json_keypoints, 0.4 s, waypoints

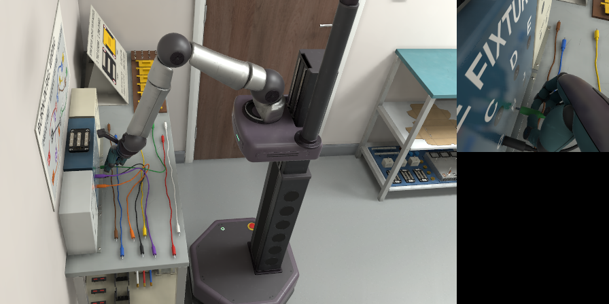R 605 -14 50, 48 21 -85, -4 -96 -26, 0, tips 17 36 106, 19 56 107, 7 45 63, -10 43 56, -21 42 51. Base. Camera 495 1208 1295, -20 -70 -68, -98 17 11
{"arm": {"points": [548.1, -39.1, 152.8, 605.7, -4.3, 53.0, 604.9, -23.6, 47.8], "thumb": [17.0, 35.6, 105.7], "index": [18.6, 56.4, 107.5], "middle": [6.6, 44.9, 63.2], "ring": [-9.9, 42.9, 56.2], "little": [-21.5, 41.9, 51.1]}, "base": [0.0, 0.0, 0.000]}

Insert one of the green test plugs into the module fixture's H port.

{"arm": {"points": [558.5, -38.0, 154.0, 616.1, -3.2, 54.1, 615.3, -22.5, 48.9], "thumb": [20.2, 54.7, 93.7], "index": [22.6, 38.3, 94.5], "middle": [6.6, 44.8, 63.4], "ring": [-10.1, 43.1, 56.5], "little": [-21.4, 41.5, 51.6]}, "base": [0.1, 0.0, 0.000]}
